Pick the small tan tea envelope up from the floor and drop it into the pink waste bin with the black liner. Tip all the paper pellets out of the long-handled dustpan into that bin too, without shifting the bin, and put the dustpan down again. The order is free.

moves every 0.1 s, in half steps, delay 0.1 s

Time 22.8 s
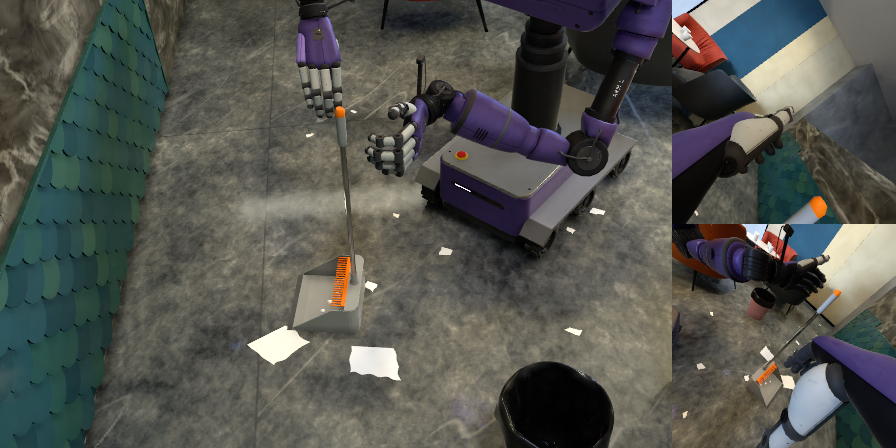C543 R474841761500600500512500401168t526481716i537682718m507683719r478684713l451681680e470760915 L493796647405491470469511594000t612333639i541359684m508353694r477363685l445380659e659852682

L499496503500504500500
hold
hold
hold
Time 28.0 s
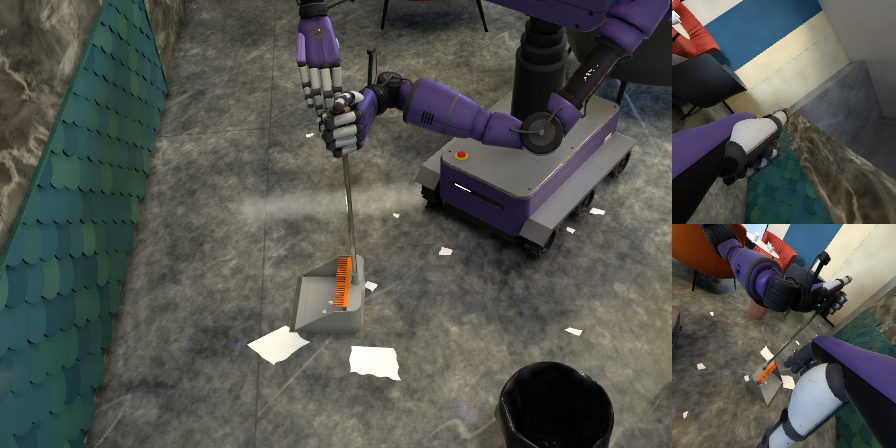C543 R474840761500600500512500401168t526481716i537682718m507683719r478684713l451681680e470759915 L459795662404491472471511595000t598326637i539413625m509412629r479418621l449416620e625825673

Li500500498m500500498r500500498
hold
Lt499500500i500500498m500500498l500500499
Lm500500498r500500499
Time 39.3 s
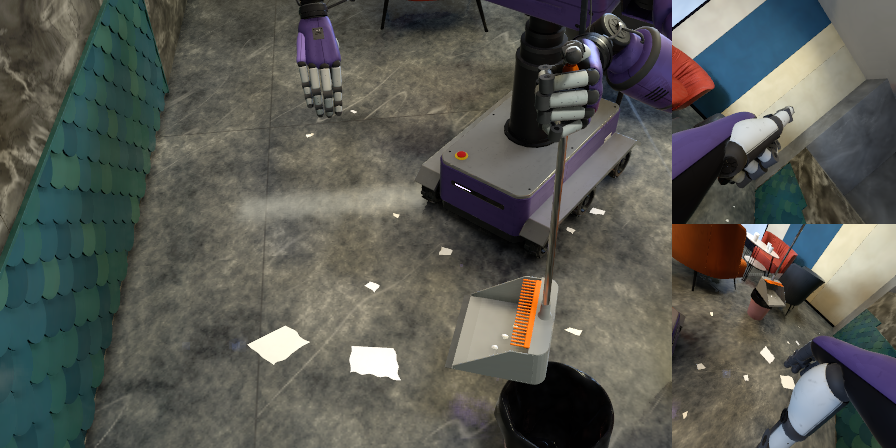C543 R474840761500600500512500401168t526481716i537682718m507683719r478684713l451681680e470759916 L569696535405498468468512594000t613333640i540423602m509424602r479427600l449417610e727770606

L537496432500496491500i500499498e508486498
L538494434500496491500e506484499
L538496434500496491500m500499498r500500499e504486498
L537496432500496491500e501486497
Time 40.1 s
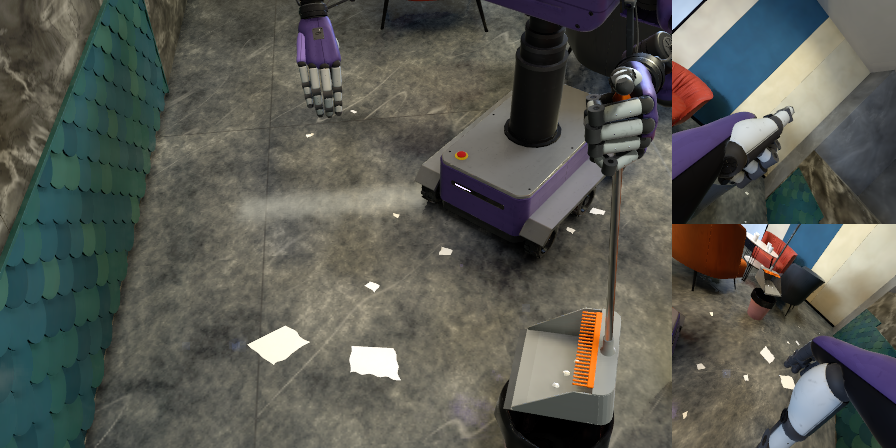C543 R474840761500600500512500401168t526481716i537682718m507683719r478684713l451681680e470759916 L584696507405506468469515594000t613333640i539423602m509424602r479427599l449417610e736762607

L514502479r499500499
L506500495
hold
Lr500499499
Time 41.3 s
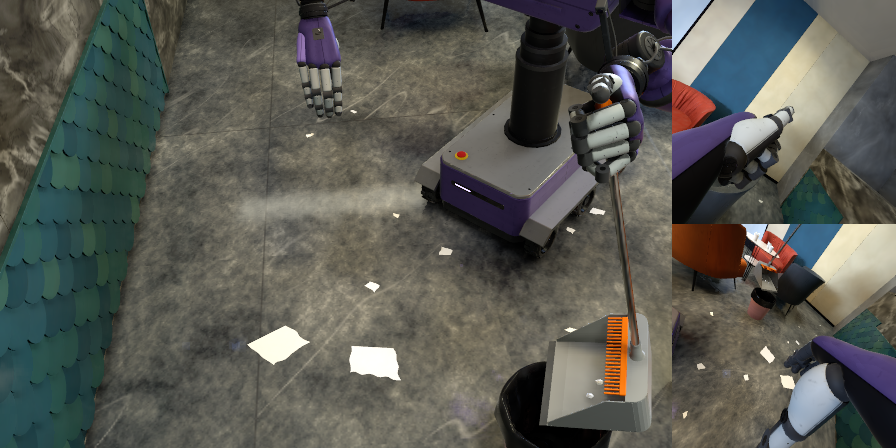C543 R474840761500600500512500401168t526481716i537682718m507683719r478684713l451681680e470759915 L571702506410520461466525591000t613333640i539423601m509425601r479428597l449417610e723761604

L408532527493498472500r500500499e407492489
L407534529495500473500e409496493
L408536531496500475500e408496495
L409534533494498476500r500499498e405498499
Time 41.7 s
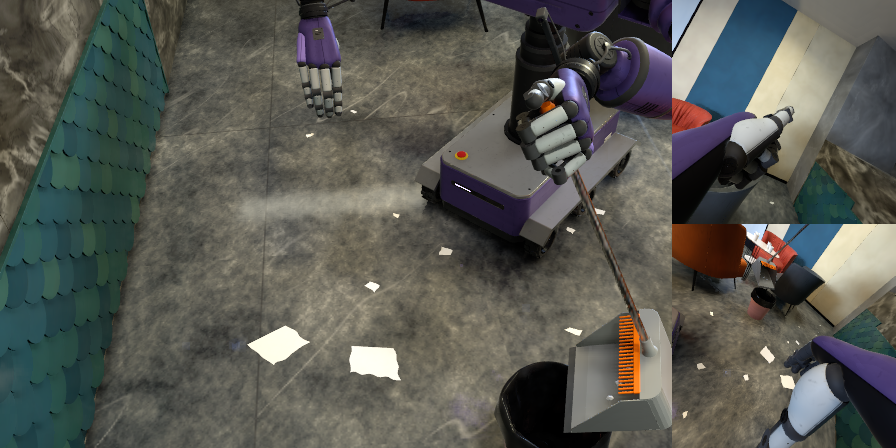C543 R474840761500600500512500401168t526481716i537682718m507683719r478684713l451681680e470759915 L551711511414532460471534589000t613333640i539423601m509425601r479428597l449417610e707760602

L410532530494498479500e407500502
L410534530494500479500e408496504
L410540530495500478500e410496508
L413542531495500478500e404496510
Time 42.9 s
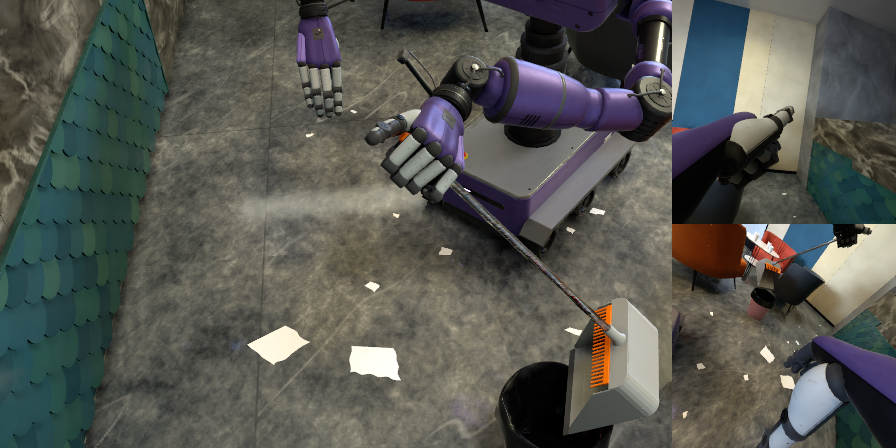C543 R474840761500600500512500401168t526481716i537682718m507683719r478684713l451681680e470759916 L499742526428553455483549585000t613333640i539423601m509425601r479428596l449418611e661760610

L474522511496500484500e455494518
L490506507e471492513
L502498504e479492508
Le483492506
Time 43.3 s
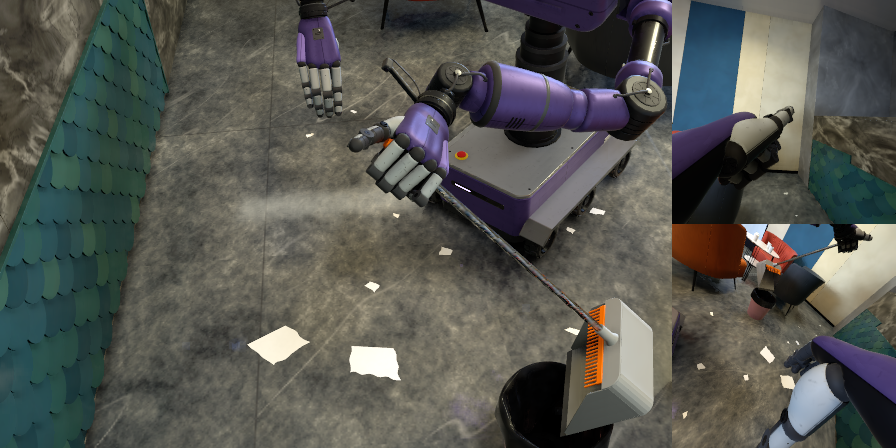C543 R474840761500600500512500401168t526481716i537682718m507683719r478684713l451681680e470759915 L495745528429553455484550585000t613333640i539423601m509425601r479428596l449418611e658761611

L503500501499500485500
L501498502498500483500
hold
hold
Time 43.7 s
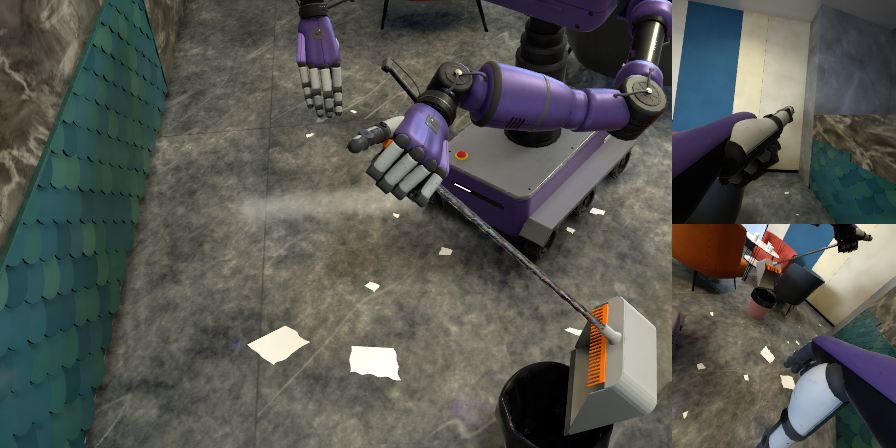C543 R474840761500600500512500401168t526481716i537682718m507683719r478684713l451681680e470759915 L495746528430555455485551585000t613333640i539423601m509425601r479428596l449418611e658760611

hold
L502496504497500486500
hold
hold
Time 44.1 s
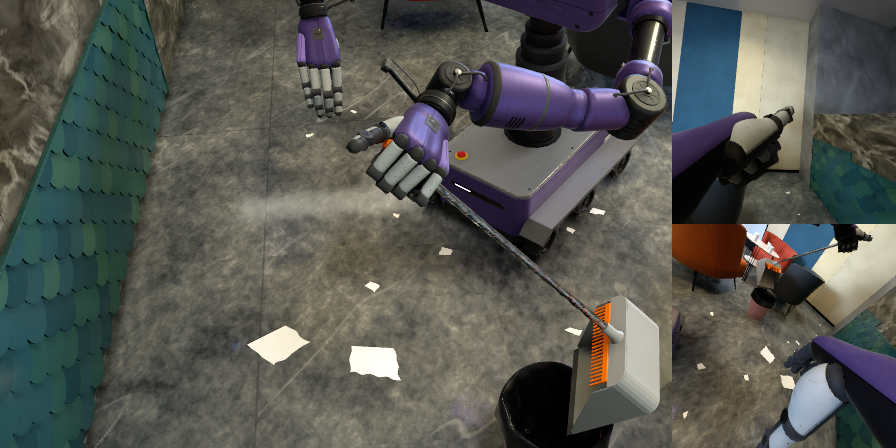C543 R474840761500600500512500401168t526481716i537682718m507683719r478684713l451681680e470759915 L495746528430556454485551585000t613333640i539423601m509425601r479428596l449418611e658760611

hold
hold
hold
hold
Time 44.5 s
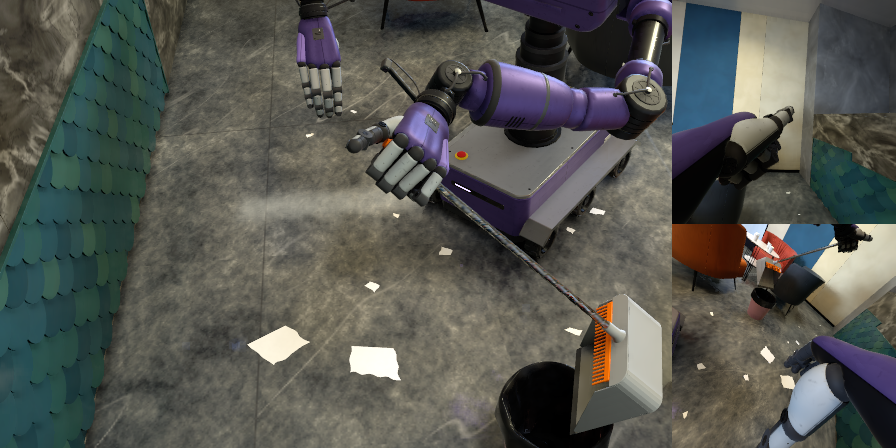C543 R474840761500600500512500401168t526481716i537682718m507683719r478684713l451681680e470759915 L495746528431556454486551585000t613333640i539423601m509425601r479428596l449418611e658760611

L502496504497500486500
hold
hold
L520472503499500494500e501498502
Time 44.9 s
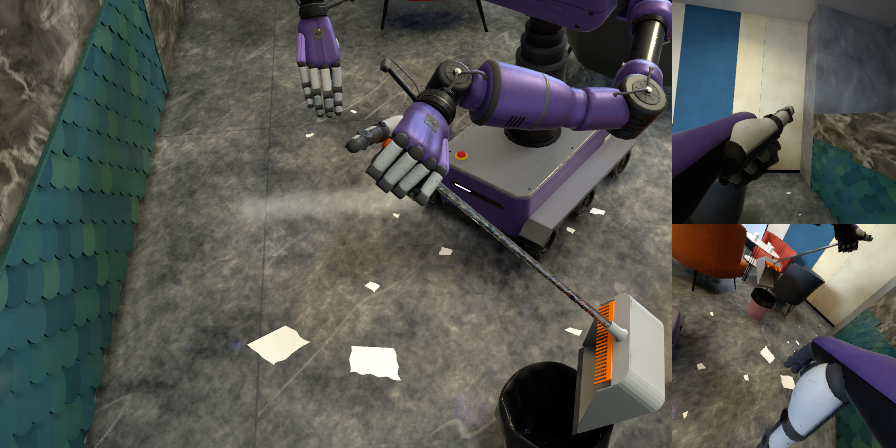C543 R474840761500600500512500401168t526481716i537682718m507683719r478684713l451681680e470759915 L495746528431556454486552584000t613333640i539423601m509425601r479428596l449418611e658760611

L541446506502500499500e520496494
L562424507504500503500r500499499e537488488
L569414508505500504500e543482487
L573418508505502504500e549484486
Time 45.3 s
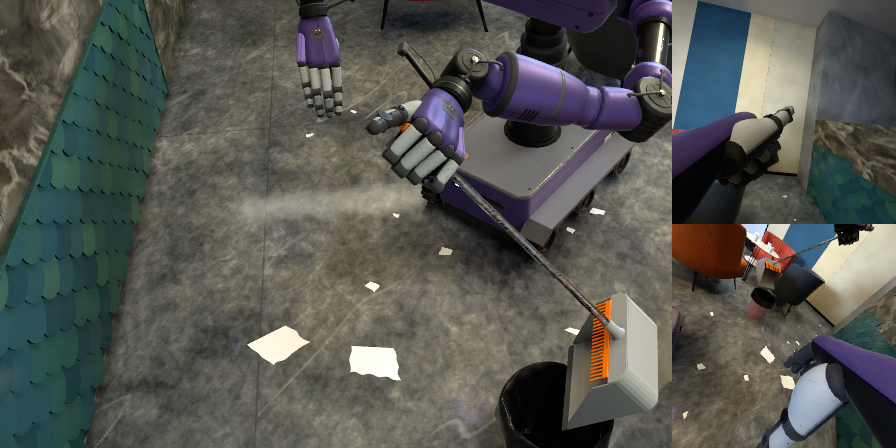C543 R474840761500600500512500401168t526481716i537682718m507683719r478684713l451681680e470760915 L506732529425549455480548585000t613333640i539423601m509425601r479428596l449418611e667760608

L577422506505502506500m500499498e552486487
L584424502506500508500r500499499e559490488
L588426505506500508500e562492489
L589434504506502508500e564496490
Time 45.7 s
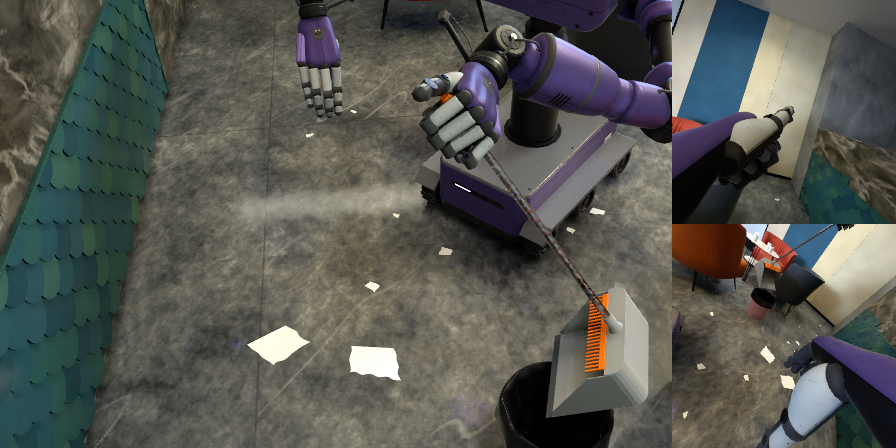C543 R474840761500600500512500401168t526481716i537682718m507683719r478684713l451681680e470759915 L523715530419539457474541587000t613333640i539423601m509425601r479428595l449418611e681760604

L592438505506502508500m500499498r500499499e565500492
L597442509505500511500e568502492
L596446516506500512500e570506496
L586458524506500512500m500499498r500500499e560512499
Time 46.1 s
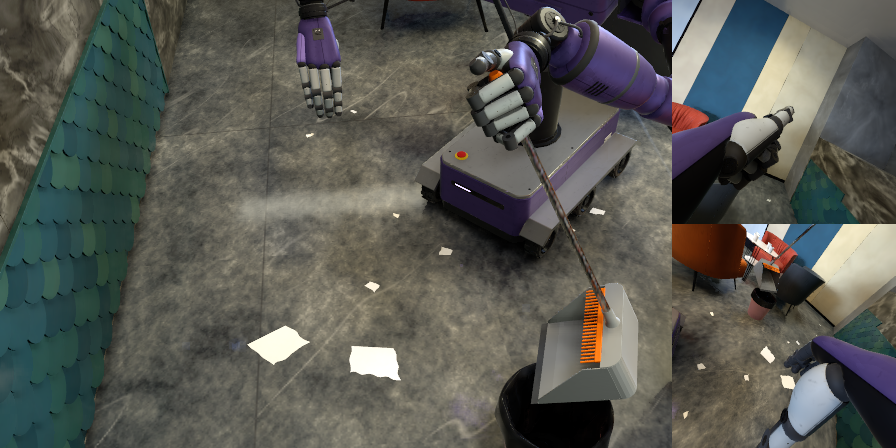C543 R474840761500600500512500401168t526481716i537682718m507683719r478684713l451681680e470759915 L543703532413528459468533589000t613333640i539423601m509425601r479428595l449417610e697762603

L571466529506500512500e550514501
L549482535505500511500e532516502
L532488542505500509500m500499498r500499499e517520503
L517498547505500506500e504522503
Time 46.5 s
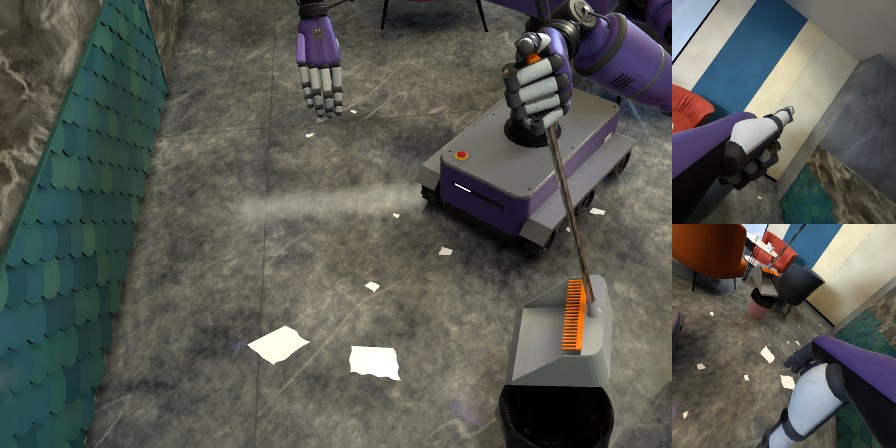C543 R474840761500600500512500401168t526481716i537682718m507683719r478684713l451681680e470759915 L555698539410517460464524590000t613333640i539423601m509425600r479428594l449417610e707766603

L505502549505500504500e493522504
L495506552504500503500m500499498r500499499e481522503
L490508555504500503500e477524503
L488512556504500503500e475524504
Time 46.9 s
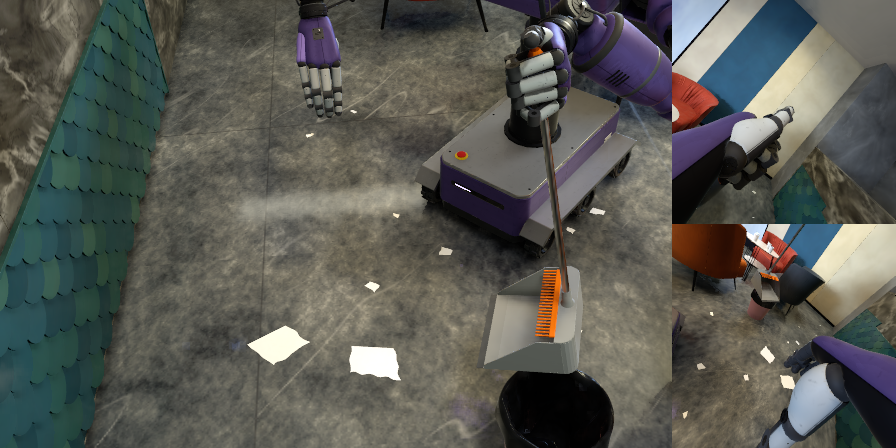C543 R474840761500600500512500401168t526481716i537682718m507683719r478684713l451681680e470759915 L554700550409511460462519591000t613333640i539423601m509426599r479428594l449417610e705770604

L486512556505500504500m500499498r500499499e475526504
L482516556505500504500e469528505
L475524557504500503500e465532506
L472528559504500503500m500499498e462534508
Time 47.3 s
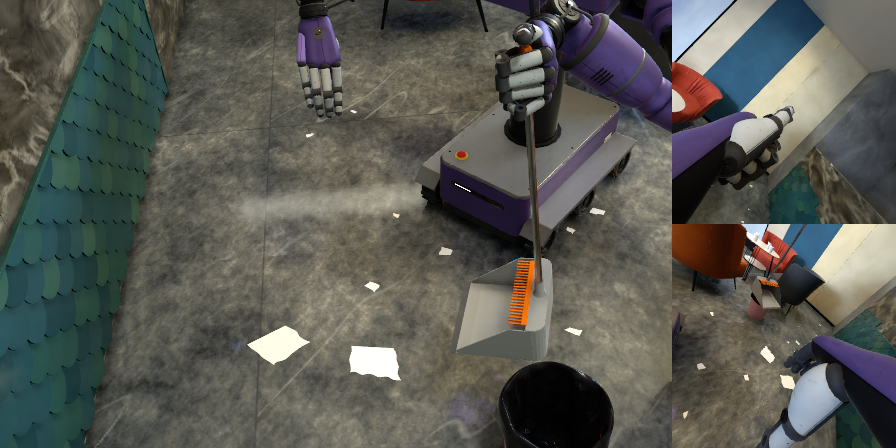C543 R474840761500600500512500401168t526481716i537682718m507683719r478684713l451681680e470759915 L551704561409506460461515591000t613333640i539423601m509426599r479428593l449417610e700776605

L466528562502500504500r500499499e458534510
L460534563e451536514
L453540562503500501500m500499498e443538516
L448544565e441536516
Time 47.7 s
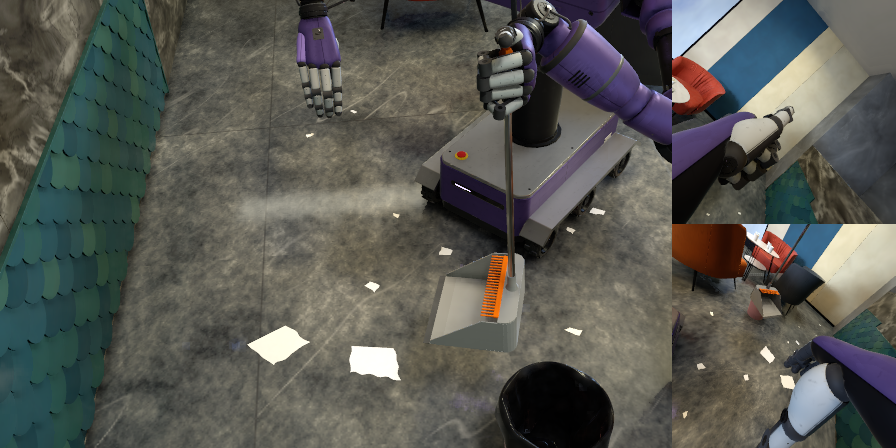C543 R474840761500600500512500401168t526481716i537682718m507683719r478684713l451681680e470759915 L543711574409502459460512591000t613333640i539423601m509426598r479427593l449417610e690782608

L443548565502500499500r500499499e438538520
L439550565m500499498e437540525
L434552565502502499500e434538529
L431556567e432536530
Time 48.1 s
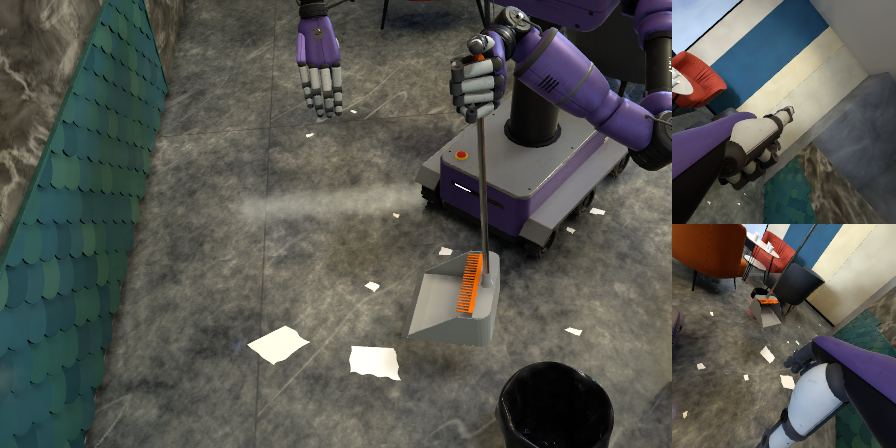C543 R474840761500600500512500401168t526481716i537682718m507683719r478684713l451681680e470759915 L531722587409501459460512591000t613333640i539423601m509426596r479427592l449417610e677790613

L428558566m500499498e431536533
L428556566e431534537
L431554567502500499500r500499499e434530538
L432556566503500501500m500499498e437528539
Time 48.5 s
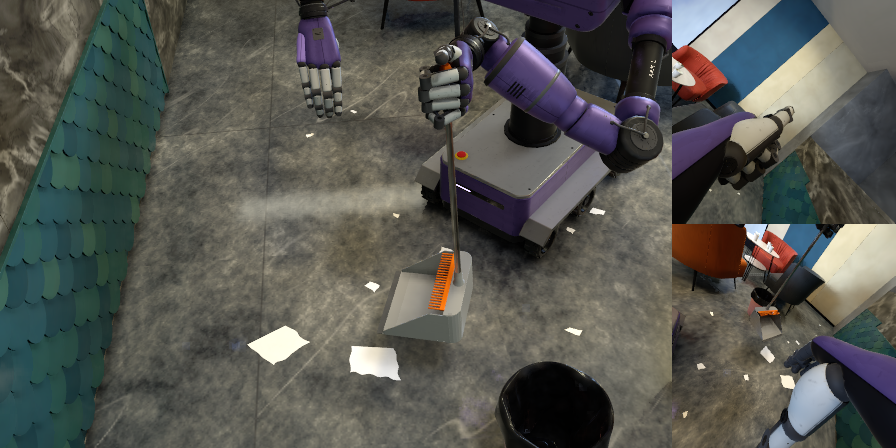C543 R474840761500600500512500401168t526481716i537682718m507683719r478684713l451681680e470759915 L515734601409500459459511591000t613333640i539423601m509426595r479427592l449417610e662796621

L430558565504502498500e438530541
L430556565504502498500e438528545
L432554566m500499498e440524546
L432554566e441522548
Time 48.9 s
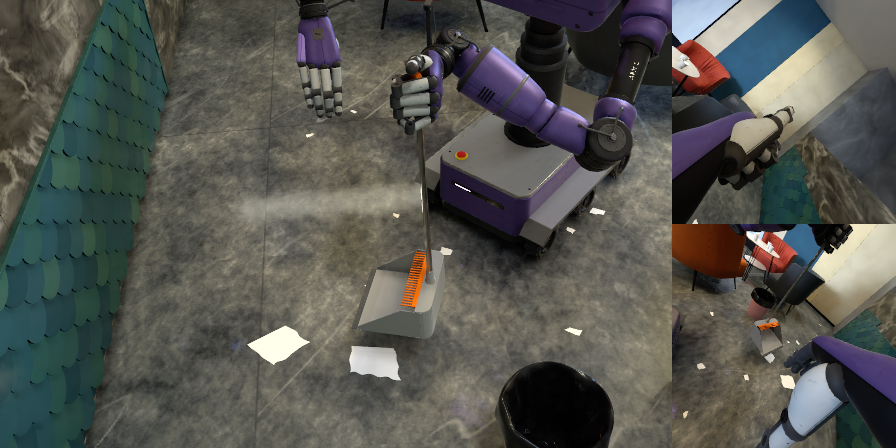C543 R474840761500600500512500401168t526481716i537682718m507683719r478684713l451681680e470759915 L500747614409499459459509591000t613333640i539423601m509426594r479427592l449417610e649802630

L432556564e442522550
L432556564e443520551
L432554566e442518554
L432554566e444516558
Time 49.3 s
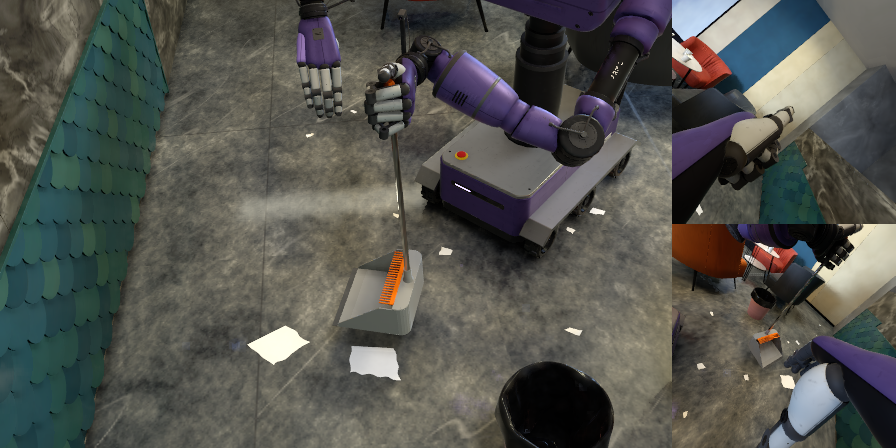C543 R474840761500600500512500401168t526481716i537682718m507683719r478684713l451681680e470759915 L485760627409499459459509591000t613333640i539423601m509426593r479427592l449417610e636806642

L432556566e445514559
L432554566e444510562
L434556565e443504560
L433556563e440474542
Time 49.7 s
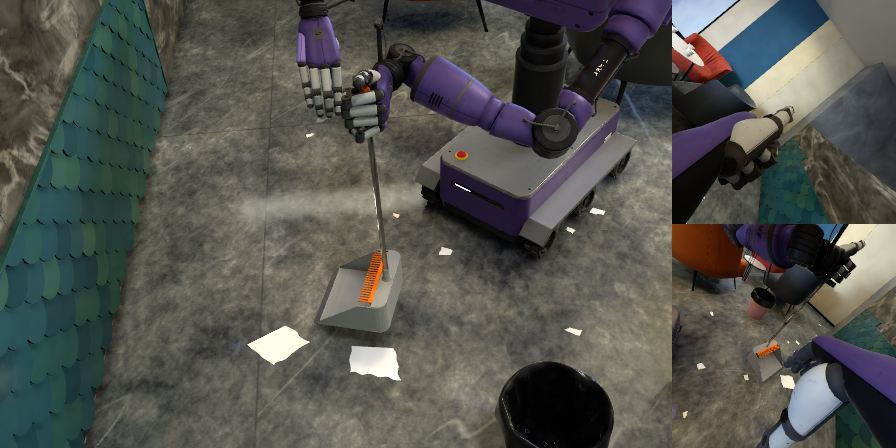C543 R474840761500600500512500401168t526481716i537682718m507683719r478684713l451681680e470759915 L470772641409498459459509591000t613333640i539423601m509426593r479427592l449417610e624808655

L438552559e437446525
L448540549r500499499e439436517
L461530538e456460520
L480516517e478486514
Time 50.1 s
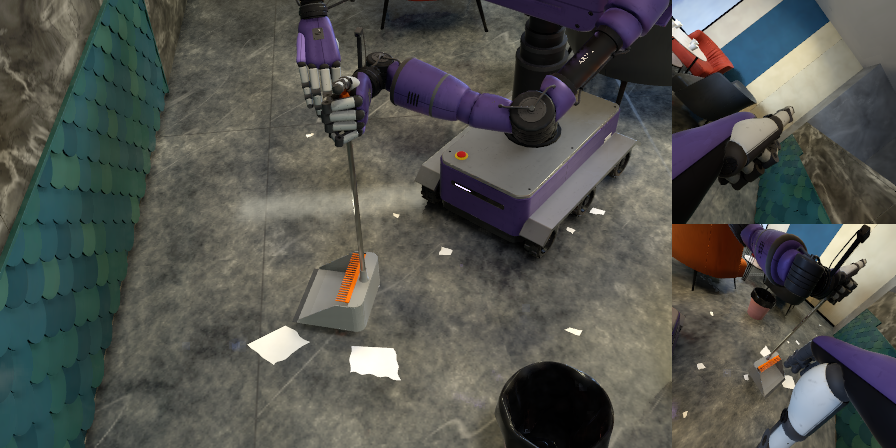C543 R474840761500600500512500401168t526481716i537682718m507683719r478684713l451681680e470759915 L458782652409495458458509590000t613333640i539423601m509426593r479427592l449417610e612799661

L494504505e495496503
Le502498495
hold
L504498498502502495500
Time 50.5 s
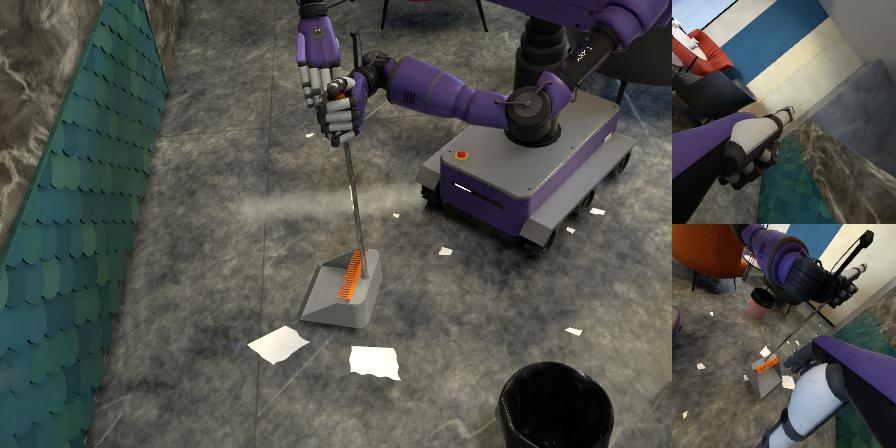C543 R474840761500600500512500401168t526481716i537682718m507683719r478684713l451681680e470759915 L457783653409499459459509591000t613333640i539423601m509426593r479427592l449417610e612798661

hold
L501502497502500499500
L499514494502500504500e502530521
L500528491504500503500e507552532
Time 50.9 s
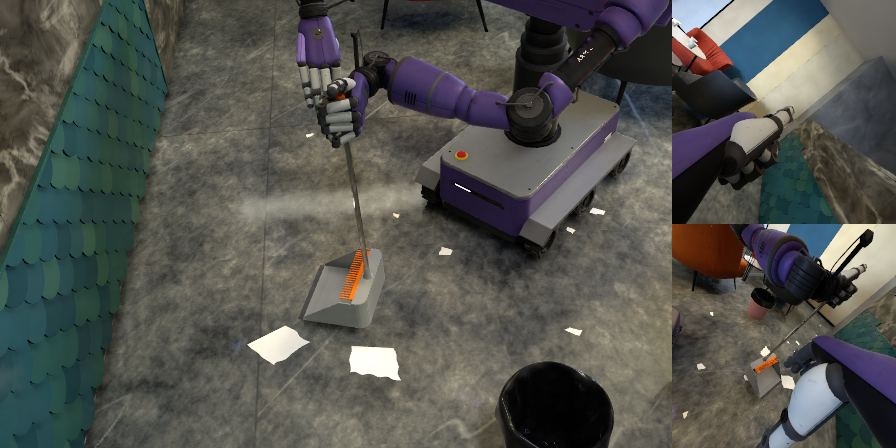C543 R474840761500600500512500401168t526481716i537682718m507683719r478684713l451681680e470759915 L457785652409499459459508591000t613333640i539424601m509426593r479427592l449417610e613800662

L502534490504500503500e511560539
L503532492502500504500e511554539
L502530495502500504500e508546538
L504528498e504538534
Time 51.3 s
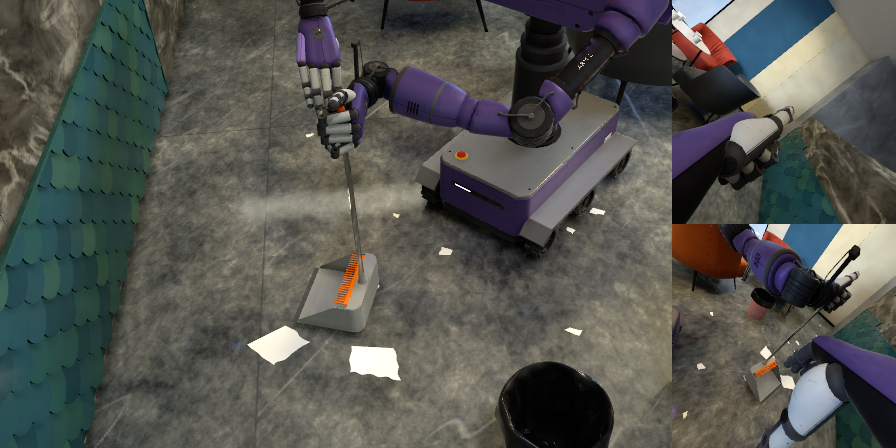C543 R474840761500600500512500401168t526481716i537682718m507683719r478684713l451681680e470759915 L457793649409497459459505591000t613333640i539424601m509426593r479427592l449417610e616812668

L504520503e500526527
L504508503e497514520
L500508500e494506514
Li500499498e493504513
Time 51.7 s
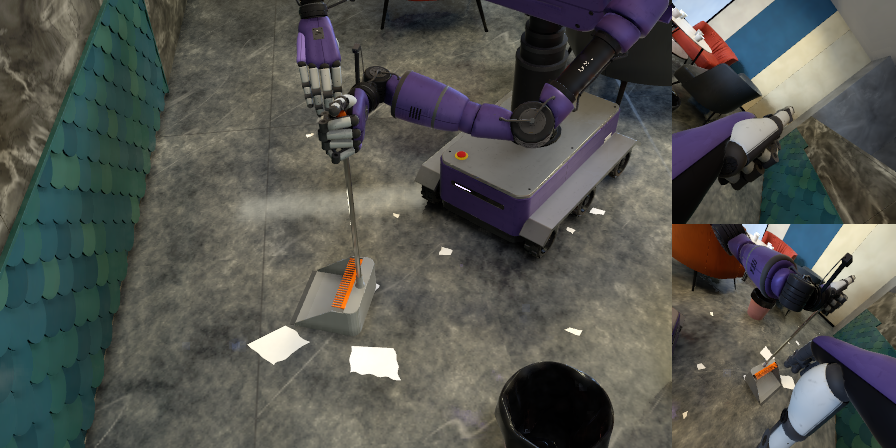C543 R474840761500600500512500401168t526481716i537682718m507683719r478684713l451681680e470759915 L457795650409498459459505591000t613333640i539424601m509426593r479427592l449417610e617815671

hold
hold
L500506500498498505500i500500506m500501507r500501506l500500503
Li499494539m500499541r501499540l499494523
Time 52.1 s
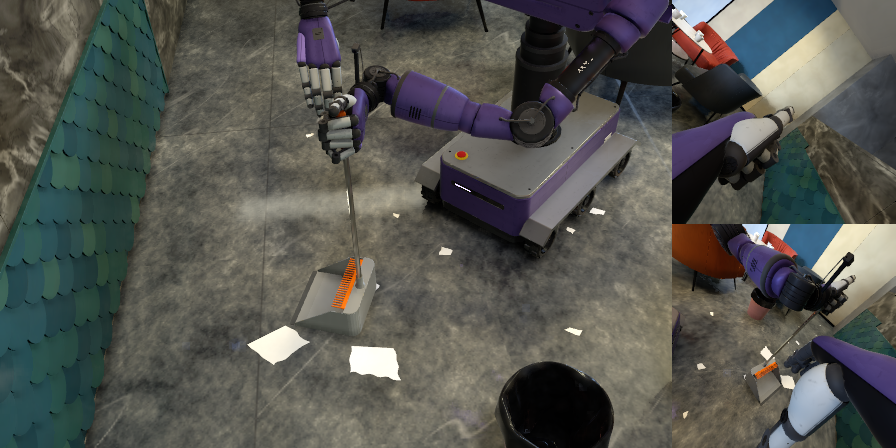C543 R474840761500600500512500401168t526481716i537682718m507683719r478684713l451681680e470759915 L457795650409498459459505591000t613333640i539424602m509427594r479427593l449417611e617815671

L500506500500500504500i500458574m500467582r500466579l497473544
Lt499499500i501442570m500427589r498441580l496470539
L502504499
Lt497498500r498470515l499488506
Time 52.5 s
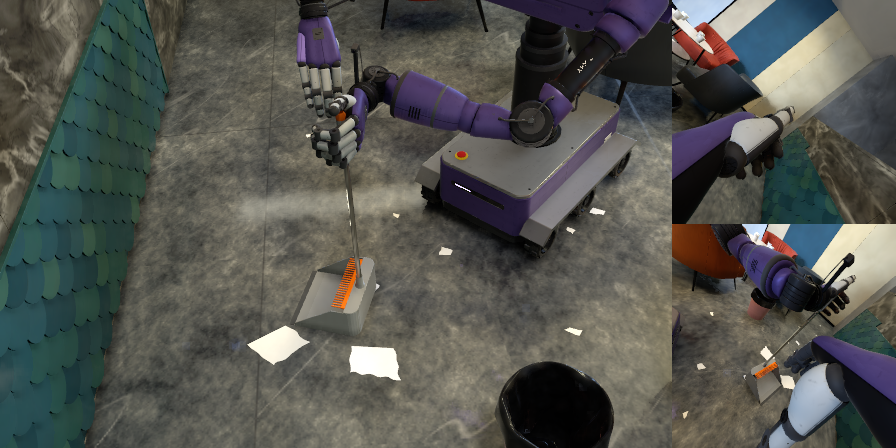C543 R474840761500600500512500401168t526481716i537682718m507683719r478684713l451681680e470759915 L457795650409498459459504591000t615334640i540372680m509367691r478378681l446389655e617815672

Li501487503m500486503r499485504l499491504
Lt496497499
Lt496497499
Lt496497499
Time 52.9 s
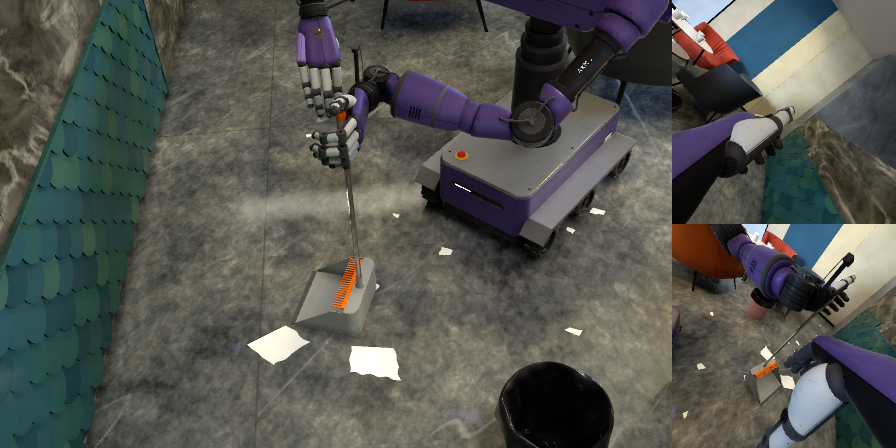C543 R474840761500600500512500401168t526481716i537682718m507683719r478684713l451681680e470759915 L457795650409498459459504591000t614333639i541360683m509353694r477363685l445380659e617815671

Lt495498500
Lt495498500
hold
L502504499
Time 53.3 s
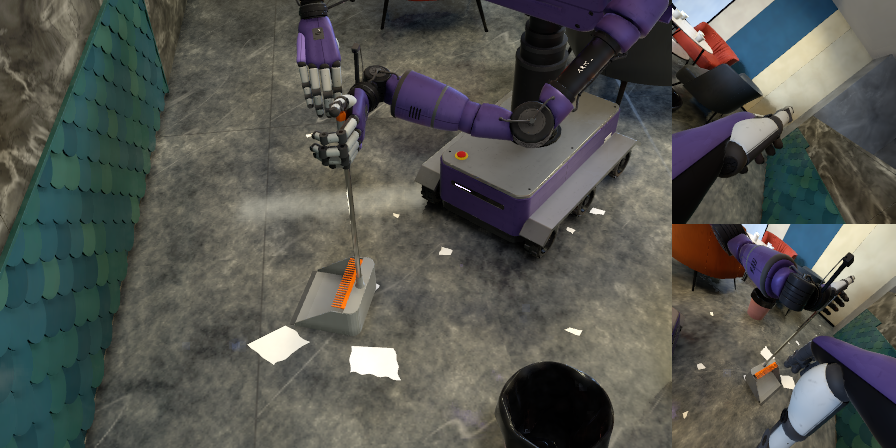C543 R474840761500600500512500401168t526481716i537682718m507683719r478684713l451681680e470759915 L457795650409498459459504591000t611332639i541360683m509353694r477363685l445380659e617815671

L504504498
L508504498
L510504497t499499500e501500497
L513502498e501496493
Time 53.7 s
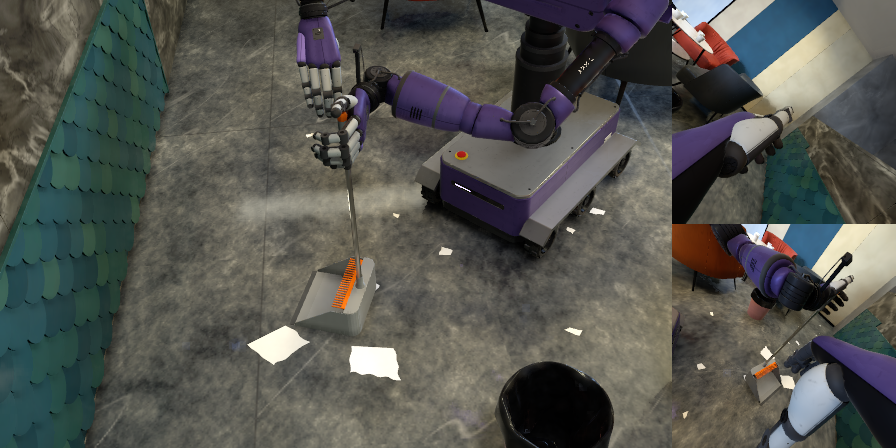C543 R474840761500600500512500401168t526481716i537682718m507683719r478684713l451681680e470759915 L458796649409498459459504591000t611332639i541360683m509353694r477363685l445380659e618816670

L514502497t499499500e503498492
L516500496e506500490
L518500495e508502489
L522500495t499499500e511500486
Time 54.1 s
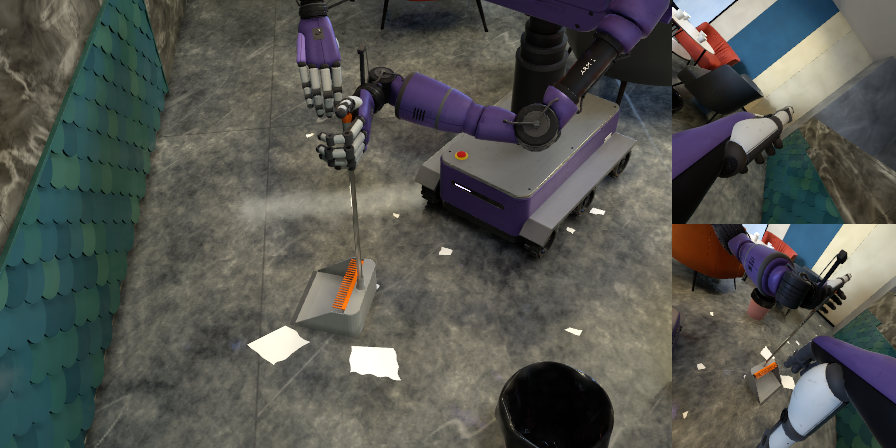C543 R474840761500600500512500401168t526481716i537682718m507683719r478684713l451681680e470759915 L462796649409497459459504591000t612332639i541360683m509353694r477363685l445380659e620815667

L528500497e514504484
L535500494e521504476
L546502490t499500500
L563502488t499500500e553538484
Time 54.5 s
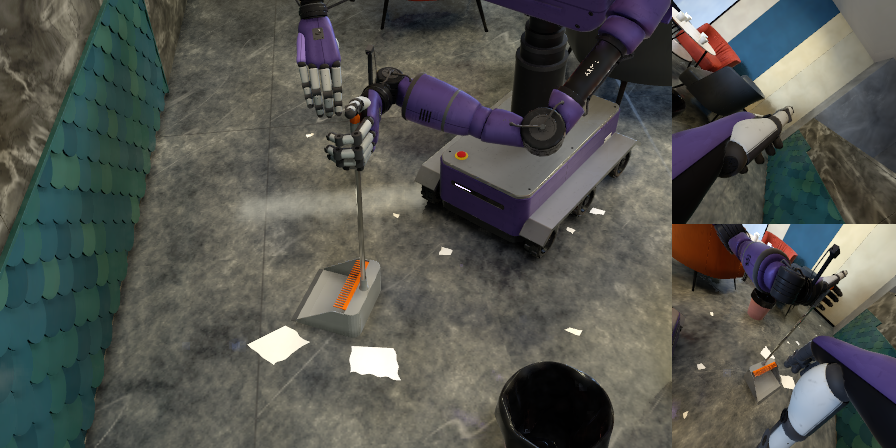C543 R474840761500600500512500401168t526481716i537682718m507683719r478684713l451681680e470759915 L469796647409497459459504591000t612332640i541360683m509353694r477363685l445380659e625816661

L584502484e571550480
L599500483t501501500e578542467
L607500486e583538465
L609500494e589556490
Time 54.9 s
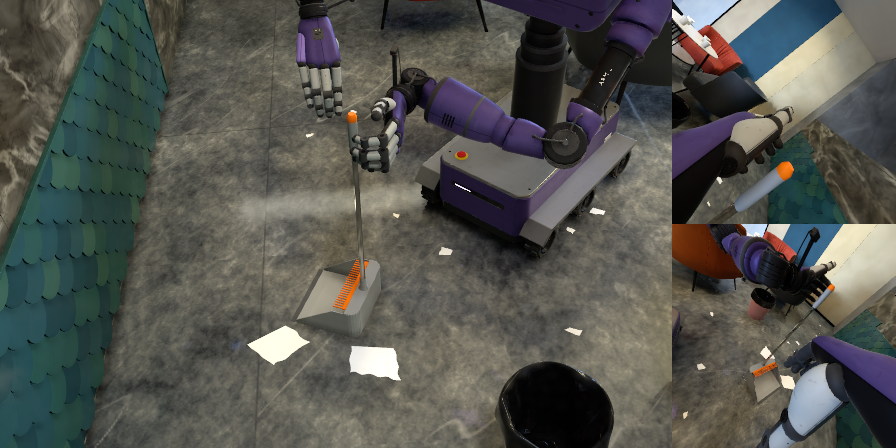C543 R474840761500600500512500401168t526481716i537682718m507683719r478684713l451681680e470759915 L489796644409498460460504591000t612332639i541360683m509353694r477363685l445380659e642825654

L611500502t501500500e589556499
L610502509e582542494
L605502512e575528489
L592502514e569534503
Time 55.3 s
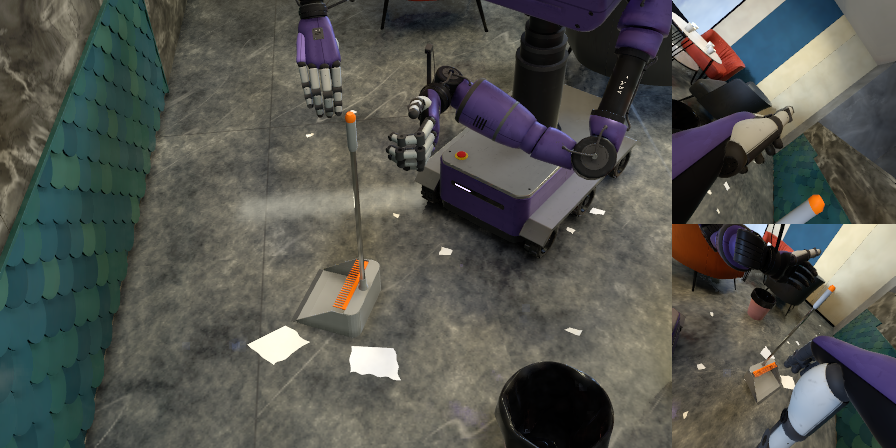C543 R474840761500600500512500401168t526481716i537682718m507683719r478684713l451681680e470759915 L512797645408498460460504592000t613333640i541360683m509353694r477363685l445380659e661834651

L578500512e566552532
L554502509e549552543
L525500505e521528528
hold
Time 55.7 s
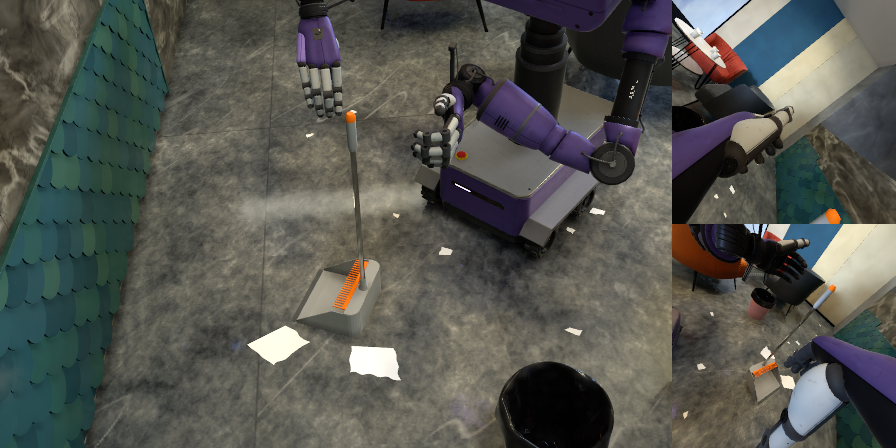C543 R474840761500600500512500401168t526481716i537682718m507683719r478684713l451681680e470759915 L524797647408498460460504591000t613332640i541360683m509353694r477363685l445380659e672842656

hold
hold
L503498501
hold
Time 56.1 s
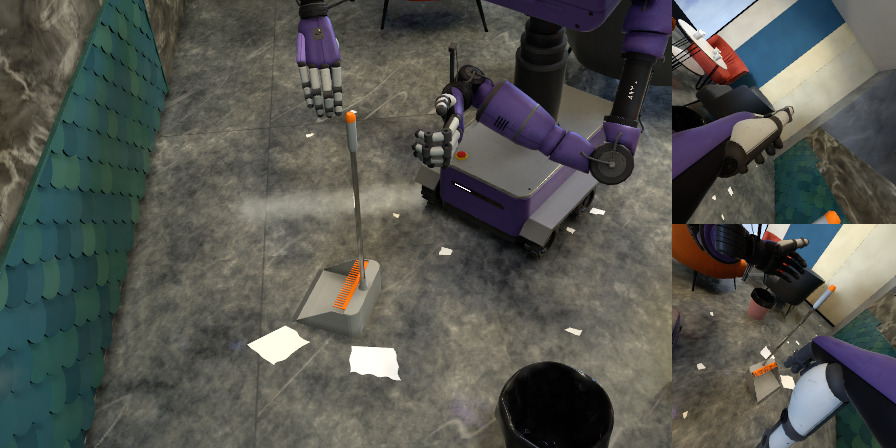C543 R474840761500600500512500401168t526481716i537682718m507683719r478684713l451681680e470759915 L524797647409496459459504591000t613332640i541360683m509353694r477363685l445380659e671842656

hold
L502498499
hold
hold
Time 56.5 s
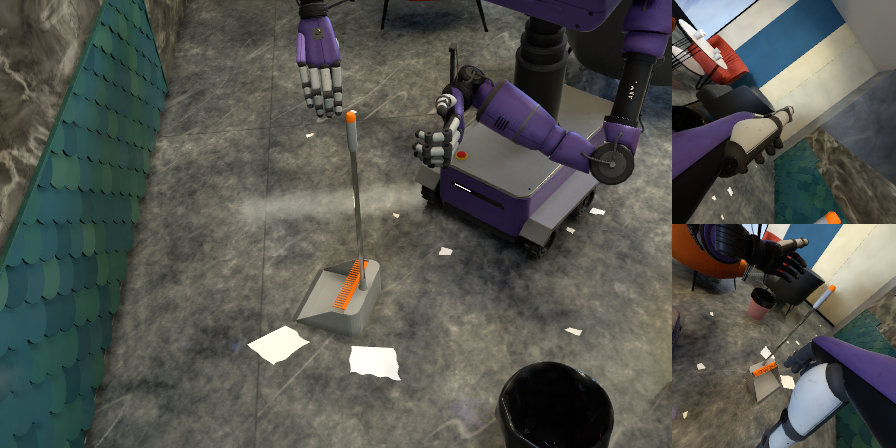C543 R474840761500600500512500401168t526481716i537682718m507683719r478684713l451681680e470759915 L524797647409496459459504591000t613332640i541360683m509353694r477363685l445380659e672842656

hold
hold
hold
hold
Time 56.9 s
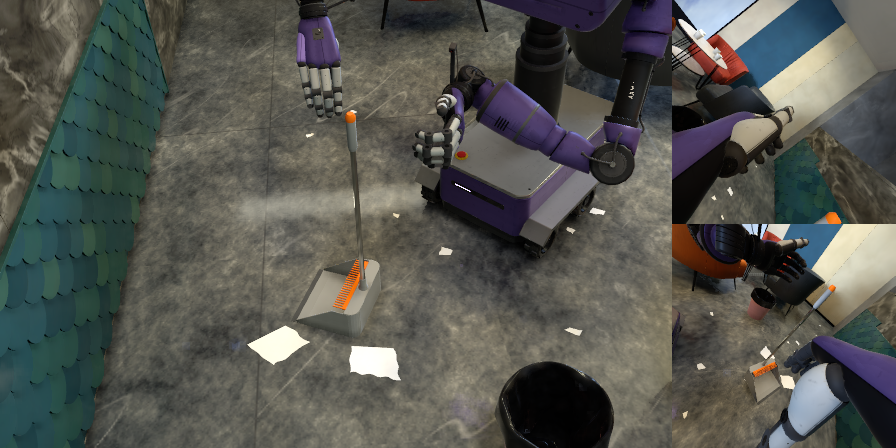C543 R474840761500600500512500401168t526481716i537682718m507683719r478684713l451681680e470759915 L524797647409496459459504591000t613332640i541360683m509353694r477363685l445380659e672842656

hold
hold
hold
hold
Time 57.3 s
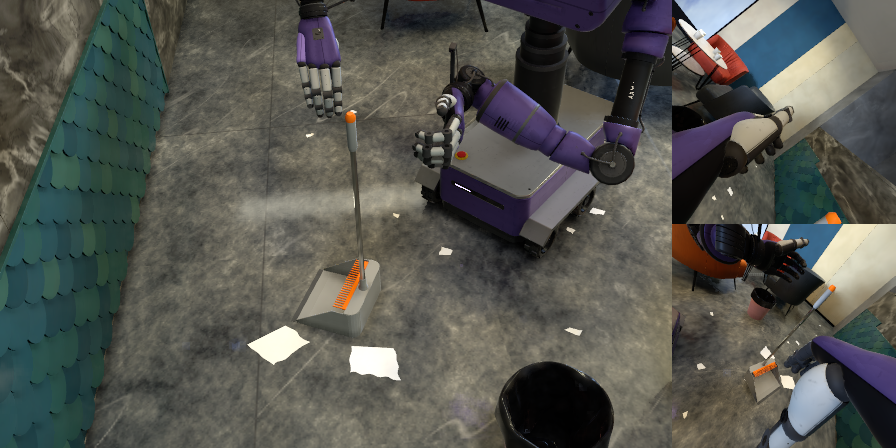C543 R474840761500600500512500401168t526481716i537682718m507683719r478684713l451681680e470759915 L524797647409496459459504591000t613332640i541360683m509353694r477363685l445380659e672842656

hold
hold
hold
hold
